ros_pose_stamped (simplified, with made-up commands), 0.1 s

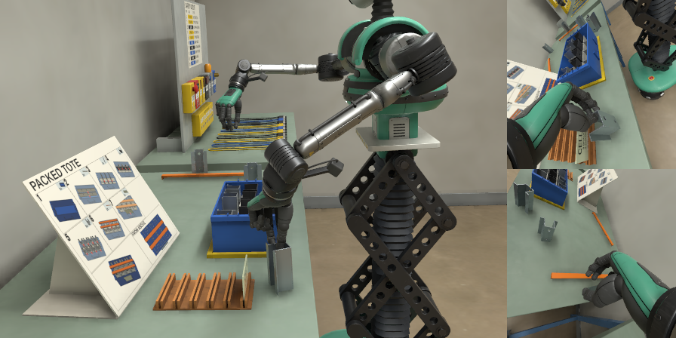R 481 -342 177, 0 0 -100, 50 87 0, 24, tips 15 27 124, 23 66 125, 6 67 125, -10 40 66, -21 40 59. L 304 550 91, 0 1 -100, -33 94 1, 0, tips 15 -40 124, 25 -52 125, 6 -52 125, -10 -40 63, -21 -40 56. Base. Camera 278 1549 507, 7 -97 -25, -100 -6 -4
right_pose: {position: {x: 0.4809, y: -0.3421, z: 0.1773}, orientation: {x: 0.259, y: 0.966, z: -0.001, w: 0.000}}
right_gripper: {position: 0.0239}
right_thumb: {thumb_x: 0.0152, thumb_y: 0.0275, thumb_z: 0.1239}
right_index: {index_x: 0.0234, index_y: 0.0661, index_z: 0.1252}
right_middle: {middle_x: 0.0061, middle_y: 0.0665, middle_z: 0.1247}
right_ring: {ring_x: -0.0097, ring_y: 0.0400, ring_z: 0.0657}
right_little: {little_x: -0.0215, little_y: 0.0395, little_z: 0.0591}
left_pose: {position: {x: 0.3042, y: 0.5502, z: 0.0915}, orientation: {x: 0.167, y: -0.986, z: -0.003, w: 0.000}}
left_gripper: {position: 0.0000}
left_thumb: {thumb_x: 0.0154, thumb_y: -0.0405, thumb_z: 0.1237}
left_index: {index_x: 0.0247, index_y: -0.0522, index_z: 0.1246}
left_middle: {middle_x: 0.0058, middle_y: -0.0520, middle_z: 0.1247}
left_ring: {ring_x: -0.0100, ring_y: -0.0402, ring_z: 0.0629}
left_little: {little_x: -0.0214, little_y: -0.0395, little_z: 0.0565}
base: {forward: 0.0000, left: 0.0000, turn_left: 0.000}

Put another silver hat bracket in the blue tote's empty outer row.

right_pose: {position: {x: 0.4808, y: -0.3426, z: 0.1772}, orientation: {x: 0.259, y: 0.966, z: -0.001, w: 0.000}}
right_gripper: {position: 0.0240}
right_thumb: {thumb_x: 0.0153, thumb_y: 0.0273, thumb_z: 0.1239}
right_index: {index_x: 0.0234, index_y: 0.0662, index_z: 0.1252}
right_middle: {middle_x: 0.0060, middle_y: 0.0666, middle_z: 0.1247}
right_ring: {ring_x: -0.0097, ring_y: 0.0399, ring_z: 0.0656}
right_little: {little_x: -0.0212, little_y: 0.0395, little_z: 0.0585}
left_pose: {position: {x: 0.3049, y: 0.5494, z: 0.1132}, orientation: {x: 0.167, y: -0.986, z: -0.003, w: -0.001}}
left_gripper: {position: 0.0002}
left_thumb: {thumb_x: 0.0213, thumb_y: -0.0785, thumb_z: 0.1013}
left_index: {index_x: 0.0189, index_y: -0.0348, index_z: 0.1158}
left_middle: {middle_x: 0.0044, middle_y: -0.0332, middle_z: 0.1132}
left_ring: {ring_x: -0.0101, ring_y: -0.0402, ring_z: 0.0605}
left_little: {little_x: -0.0204, little_y: -0.0406, little_z: 0.0549}
base: {forward: 0.0000, left: -0.0002, turn_left: 0.000}
